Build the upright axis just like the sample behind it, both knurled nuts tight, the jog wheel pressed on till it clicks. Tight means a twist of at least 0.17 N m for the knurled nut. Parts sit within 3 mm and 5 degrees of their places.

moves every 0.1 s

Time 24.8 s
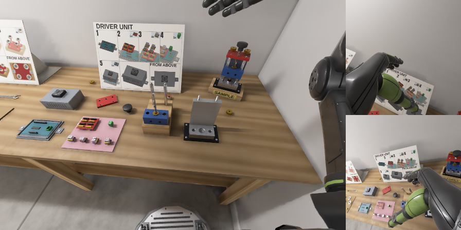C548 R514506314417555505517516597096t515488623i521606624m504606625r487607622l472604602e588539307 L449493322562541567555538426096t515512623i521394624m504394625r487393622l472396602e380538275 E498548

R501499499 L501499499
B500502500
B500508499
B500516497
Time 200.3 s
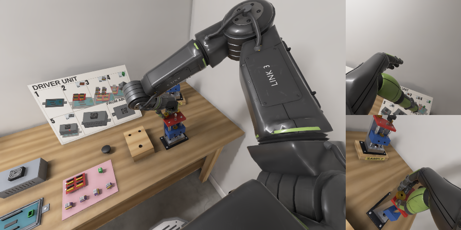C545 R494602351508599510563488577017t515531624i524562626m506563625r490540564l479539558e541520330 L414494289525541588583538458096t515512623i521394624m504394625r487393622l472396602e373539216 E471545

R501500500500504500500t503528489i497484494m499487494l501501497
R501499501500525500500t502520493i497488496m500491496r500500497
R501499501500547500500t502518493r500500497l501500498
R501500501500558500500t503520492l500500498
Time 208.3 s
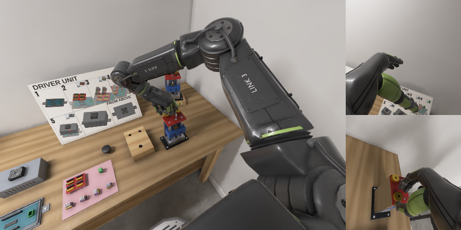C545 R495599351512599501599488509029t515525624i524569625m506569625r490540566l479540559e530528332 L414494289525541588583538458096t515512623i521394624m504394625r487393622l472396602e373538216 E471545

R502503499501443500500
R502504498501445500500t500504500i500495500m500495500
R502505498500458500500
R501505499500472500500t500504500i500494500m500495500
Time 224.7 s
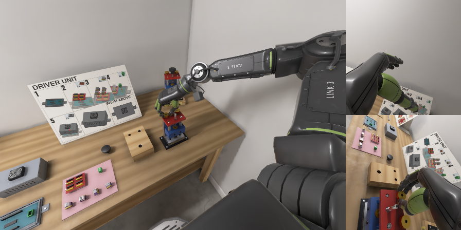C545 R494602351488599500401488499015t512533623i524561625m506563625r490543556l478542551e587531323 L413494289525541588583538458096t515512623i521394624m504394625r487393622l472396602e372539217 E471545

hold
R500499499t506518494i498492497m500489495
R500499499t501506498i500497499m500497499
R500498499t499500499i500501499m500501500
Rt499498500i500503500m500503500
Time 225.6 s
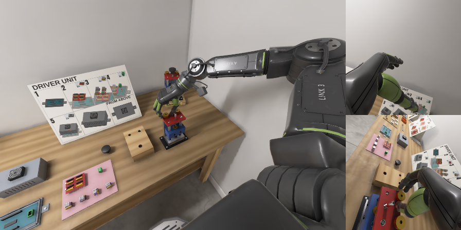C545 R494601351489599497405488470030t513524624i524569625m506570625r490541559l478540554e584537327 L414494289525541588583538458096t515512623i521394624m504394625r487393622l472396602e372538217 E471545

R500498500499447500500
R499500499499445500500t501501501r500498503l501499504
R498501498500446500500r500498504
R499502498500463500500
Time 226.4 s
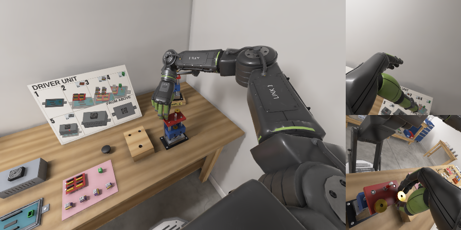C545 R495602351495599488467488406021t514527625i523563625m506564626r490540566l479539559e558543336 L414494289525541588583538458096t515512623i521394624m504394625r487393622l472396602e372538216 E471545

Rt501504499i500499500m500499499
Rt502514496i499495498m500495497r500500498l500500499
Rt503524492i499491497m500491496r500500497l500500497
Rt504529489i498488496m500488495r500500497l501500497
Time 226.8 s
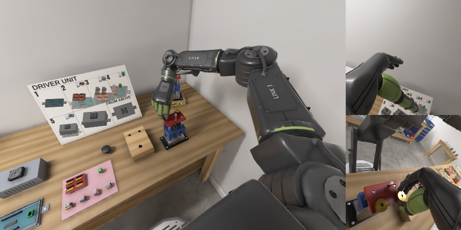C545 R495602351496599489467488407017t514529624i523561625m506562625r490540565l479539558e558543336 L414494289525541588583538458096t515512623i521394624m504394625r487393622l472396602e372538216 E471545

Rr500500497
Ri498487495m499487494r500500497l501501498
Rr500500497l500500498
Rr500500497l500500498
Rt503528489i498488496m500488495r500500497l500500498
hold
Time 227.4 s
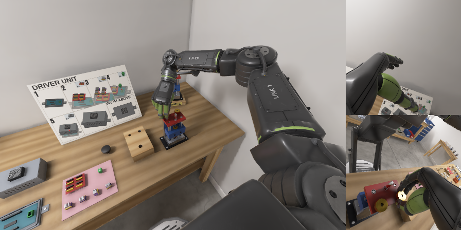C545 R495602351496599489467488407016t514530624i524561625m506562625r490540559l479540553e558543336 L414494289525541588583538458096t515512623i521394624m504394625r487393622l472396602e372538216 E471545

Rr500501498l500501498
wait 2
R500499498500507500500t503529489i497487495m499487494r500501499l500501499
R500499498500513500500
R501499498500516501500
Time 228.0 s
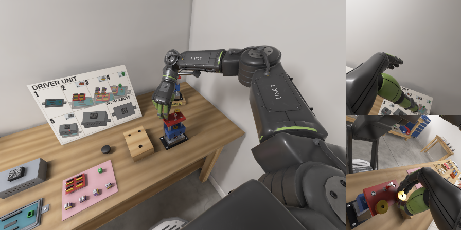C545 R495602351495599489458488410016t513530624i524560625m506562625r490541557l478541551e561542336 L414494289525541588583538458096t515512623i521394624m504394625r487393622l472396602e372538216 E471545

R500499498500516501500t505529488r499501499l500501500
R499498498500516500500e515496496
R499498499500516500500
R499499499500516500500t509529489r500501499
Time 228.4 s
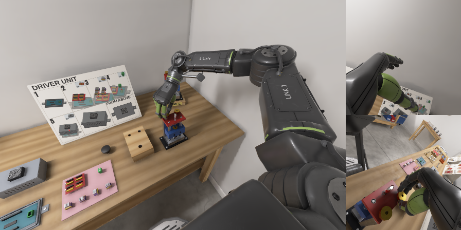C545 R494602351493599491438488422010t511534623i523558624m506560624r490542556l478542551e568541334 L414494289525541588583538458096t515512623i521394624m504394625r487393622l472396602e372539216 E471545

R499499499500517501500t507526489i498489496m500487494
R500498498500517501500
R499499499500515500500t508525490m500488495
R499499499500509500500t509523492i498490497m499488495
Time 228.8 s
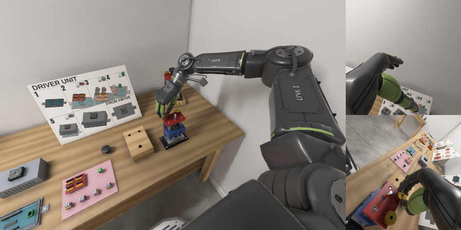C545 R494602351490599492422488439011t508534623i524558624m507561625r490543556l478542551e575541331 L414494289525541588583538458096t515512623i521394624m504394625r487393622l472396602e372539216 E471545

Rt511521493i498491497m499489495
Rt511519494i498492497m499490495
R499499500500501500500t511517495i497493497m500491496
Rt511516496i497494498m500492497
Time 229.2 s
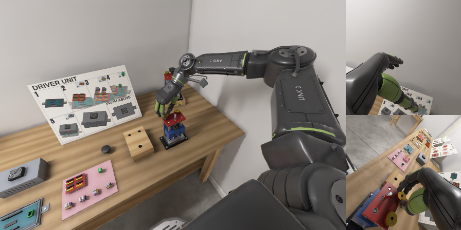C545 R494602351490599492420487441014t508532623i525560625m506562625r490543556l478542551e576541331 L414494289525541588583538458096t515512623i521394624m504394625r487393622l472396602e372539216 E471545

Rt511516496
Rt510517495i498490497
Rt509519494i498489496
R501500497500503500500
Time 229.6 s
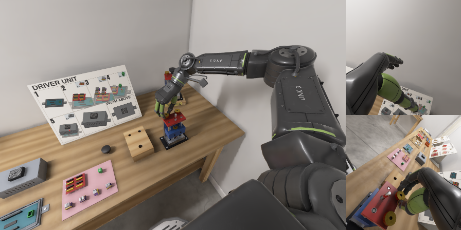C545 R494602351490599493420487441015t510531624i524562626m506561625r490543556l478542551e576541331 L414494289525541588583538458096t515512623i521394624m504394625r487393622l472396602e372539216 E471545

R501500497500509500500t509520494i498488496
R501500497500510500500t506520494i498490497m500492497
Rt506521493m500492496
R501499498
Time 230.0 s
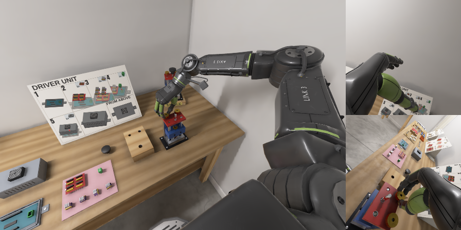C545 R494602351489599494414487450013t509532624i524561625m506560625r490543555l478542551e579540330 L414494289525541588583538458096t515512623i521394624m504394625r487393622l472396602e372539216 E471545

Rt509519494i498490497m499492496
Rt509517495i498491497
R501500498500503500500t509516495m500493497
R501500498500509500500t509516496
R501499498500510500500
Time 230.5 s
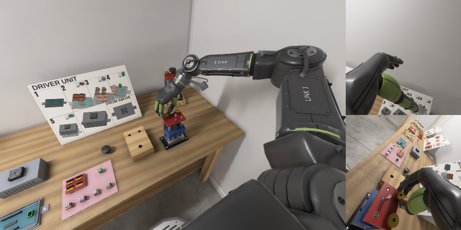C545 R494602351489599495412487455012t509533623i524561625m506559624r490543555l478542551e580540329 L414494289525541588583538458096t515512623i521394624m504394625r487393622l472396602e372539216 E471545

Rt507516495
hold
hold
R502499498500506500500t508515496
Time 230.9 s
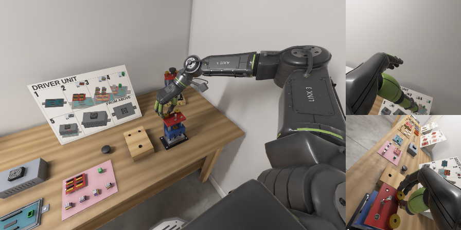C545 R494602351488599495410487459014t508532624i524562626m506560625r490543555l478542551e581540328 L414494289525541588583538458096t515512623i521394624m504394625r487393622l472396602e372539216 E471545

R502499497500511500500t509516496
R502499497500509500500i498490497
hold
hold
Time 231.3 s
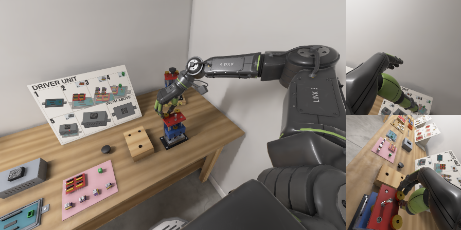C545 R494602351488599497406487469014t507533624i524562626m506560625r490543555l478542551e584539327 L414494289525541588583538458096t515512623i521394624m504394625r487393622l472396602e372539216 E471545

Rt508512497i498492497m500495498e498496500
Rt503504499i499497499m500498499
R501498497t500499500i500501500m500501500
R502498497500497500500t500497500i500503500m500503500
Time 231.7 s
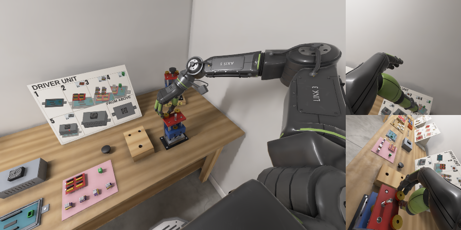C545 R494602351488599496406487469016t506531624i524563626m507561625r490543555l478542551e584538327 L414494289525541588583538458096t515512623i521394624m504394625r487393622l472396602e372538216 E471545

R502497497500483500500t501495500i500505500m500505500
R501496498500468499500t505493501i500507500m500508500r500498504l501498502
R500496499500460500500t507495501i499504500m500507500r500499503l500499503
R499498500499459500500m500503500r500498507l500498505
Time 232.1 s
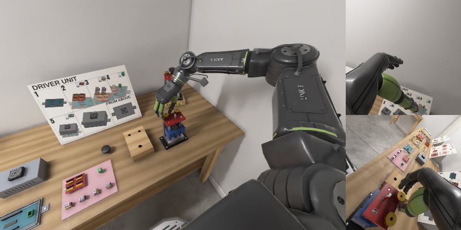C545 R495601351490599493425488435030t511525624i524570626m507569625r490542558l479541553e574540332 L414494289525541588583538458096t515512623i521394624m504394625r487393622l472396602e372538216 E471545

R499501500499459500500t504500500r500499504l500499503
R499503499500462499500
R500502498501476499500m500499500r500500502l500500502
R501501498500491500500t501505500i500493500m500494500r500500504l501499504
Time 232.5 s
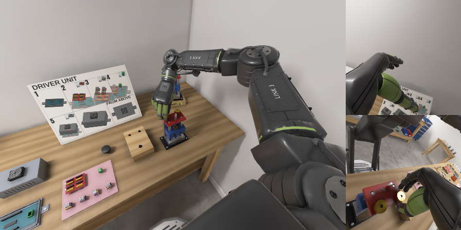C545 R495602351495599489466488407030t514525624i523570626m507570625r490541562l478540556e559542336 L414494289525541588583538458096t515512623i521394624m504394625r487393622l472396602e373538216 E471545

R502500499500499500500m500490500
Rt501500500i500493499m500495500
Rt500499500i500495500m500495500
Rt501511497i499495498m499496498r500500499l500501499
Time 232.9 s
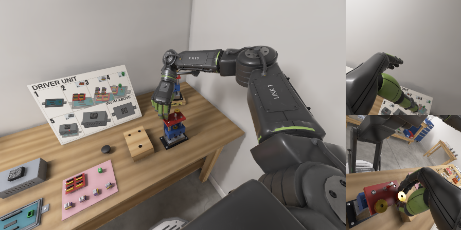C545 R495602351495599488467487407022t515526625i524562626m507563626r490541566l479539560e558543336 L414494289525541588583538458096t515512623i521394624m504394625r487393622l472396602e372538216 E471545

Rt502522494i499491497m499491496r500500497l500500497
Rt503530490i498487495m499488494l501500497
Rt502525492i498489496m500490495r500500497l501500497
Rt501518494i498491497m500492496r500500497l501501497
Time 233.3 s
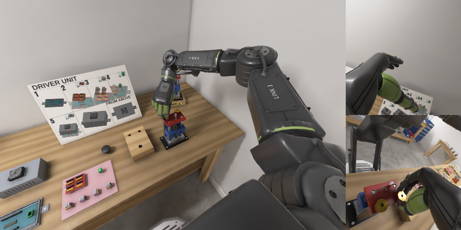C545 R495602351496599488466488407016t515530624i524560625m506562625r490541563l479539557e558543336 L414494289525541588583538458096t515512623i521394624m504394625r487393622l472396602e372538216 E471545

hold
Rr500500497l500500498
Rl500500498
Rr500501497l500500498
hold
Rr500501498l500501498
hold
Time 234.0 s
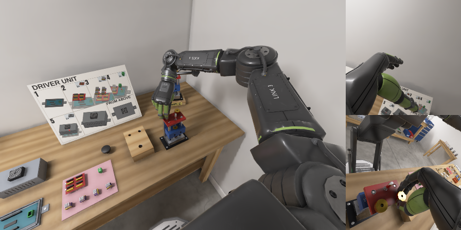C545 R495602351496599489466488407017t515529624i523560625m506561625r490542557l479540551e558543336 L414494289525541588583538458096t515512623i521394624m504394625r487393622l472396602e372538216 E471545

hold
Rt500518494m500493497r499501499l500501499
R500498498
hold
Rt501520494m500492497r500501499
Rt501523492i498490496m500491496
Rt500519494i499492497m500493497
R500498498500503500500t502528490i498487495m499488495
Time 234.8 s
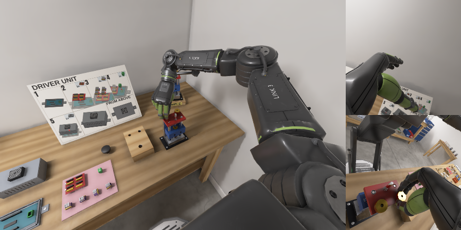C545 R495602351496599489466488407017t515529624i523560625m506562625r490543556l478541550e558543336 L414494289525541588583538458096t515512623i521394624m504394625r487393622l472396602e372538216 E471545

R500498498500509500500t502532487i498485494m499486493
R500498498500514500500t503534485i497484493m499485492
R500498498500516500500
R499498498500516501500t504530487i497486494m500487493e515495496
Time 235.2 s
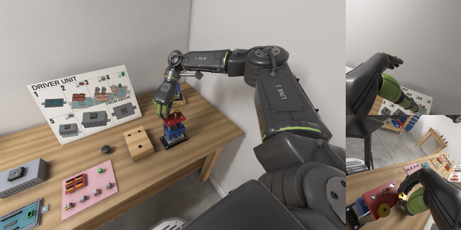C545 R495602351494599490448488416011t512533623i523558624m506560624r490543555l478542550e563542335 L414494289525541588583538458096t515512623i521394624m504394625r487393622l472396602e372538216 E471545

R499498498500516501500t506530487i498486495m500486493
R499498498500516500500
R499498498500517500500
R499498498500517501500t508527489i498488495m498486494
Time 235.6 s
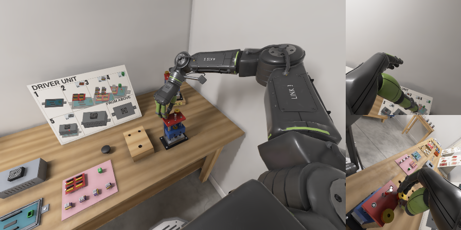C545 R495602351491599491429488430010t510533623i524556624m508560624r490543555l478542550e571540333 L414494289525541588583538458096t515512623i521394624m504394625r487393622l472396602e372538216 E471545

R499498499500516501500t509524491i498490496m498488495
R499498499500512500500t510520493i498492497m498489495
R499498499500507500500t511517495i497494498m499490496
Rt512515496i497495498m499492496
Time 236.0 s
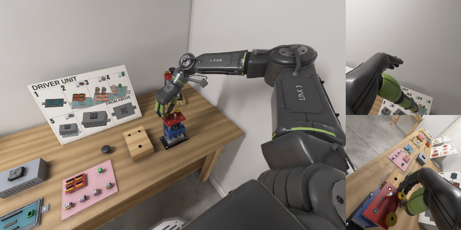C545 R494602351490599493420487441013t509532623i524558625m506561625r490543555l478542550e576540331 L414494289525541588583538458096t515512623i521394624m504394625r487393622l472396602e372539216 E471545

R499499499t512513497m500493497
Rt512513497
R500499499500503500500t511515496i498491497
R501500497500508500500t507519494i498489496m500494497
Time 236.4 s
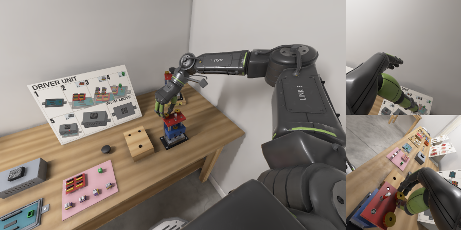C545 R494602351489599493418487444014t514530624i524560625m506559624r490543555l478542550e576540330 L414494289525541588583538458096t515512623i521394624m504394625r487393622l472396602e372539216 E471545

R502499497500510500500t507521493i498488496
Rt502521493i499490497m499492497
hold
Ri498489496
Rt502520493i498490496
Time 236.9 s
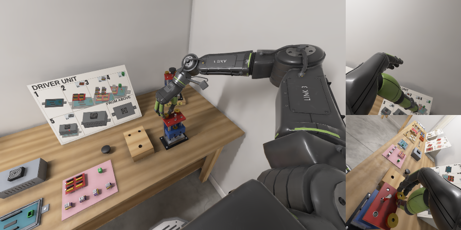C545 R494602351489599494414487450013t514531624i524559626m505559625r490543555l478542550e579540329 L414494289525541588583538458096t515512623i521394624m504394625r487393622l472396602e372538216 E471545

R501500498500503500500t502517495i498491497m500493497
R501500498500509500500t502516495i498491497
R501500498500509500500m501494497
R501500498500505500500t503516495i498491497
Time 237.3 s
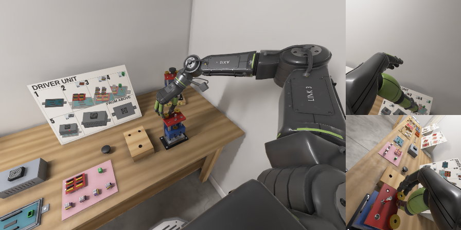C545 R494602351488599495410487458016t513529624i524560626m506560625r490543555l478542550e581539328 L414494289525541588583538458096t515512623i521394624m504394625r487393622l472396602e372538216 E471545

hold
Rt504518495m499491497
Rt505521494i498489496m499490496
R501500498500503500500t505522493i497488496
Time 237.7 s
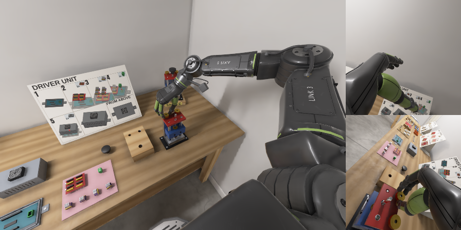C545 R494602351488599495410487459016t513529624i525560626m506560625r490543555l478542550e582539328 L414494289525541588583538458096t515512623i521394624m504394625r487393622l472396602e372539216 E471545

R501500499500508500500i497489496
R501500499500509500500
R501500499500506500500
Rt507521494
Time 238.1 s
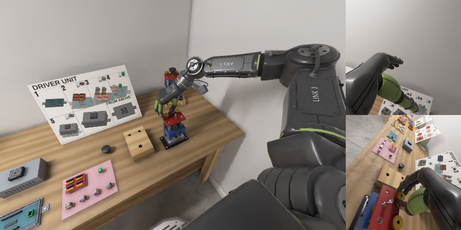C545 R494602351488599496406487468016t511530624i524560626m506561625r490543555l478542550e584539327 L414494289525541588583538458096t515512623i521394624m504394625r487393622l472396602e372539216 E471545

hold
hold
R500500499500506500500t509520494
R500500499500511500500
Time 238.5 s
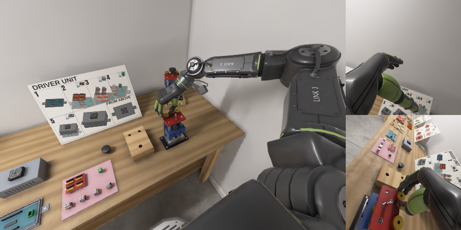C545 R494602351488599496405487472013t513531624i524559625m506559625r490543555l478542551e584538327 L414494289525541588583538458096t515512623i521394624m504394625r487393622l472396602e372539216 E471545

R501500499500508500500
Rt502516495i498492498m500495498
Rt501515496
Rt500502499i499499499m501501500r500497510l501498509
